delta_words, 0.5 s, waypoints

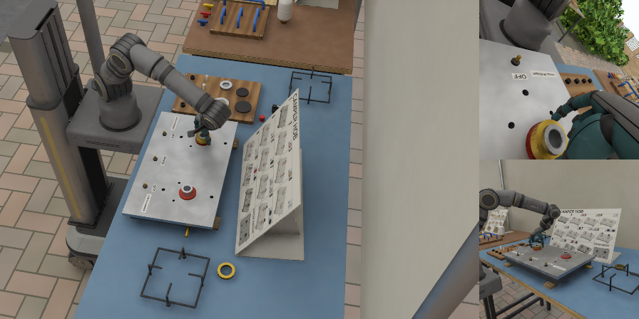R -81 1165 1103, 0 100 0, -34 0 94, 32, tips 4 9 105, 22 69 106, 5 37 60. Base. Camera 1229, 2 76 65, 100 -3 0

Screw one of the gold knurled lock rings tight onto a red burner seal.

R tipaway 1 close 29t497519499i505482498m500500499 B501500500
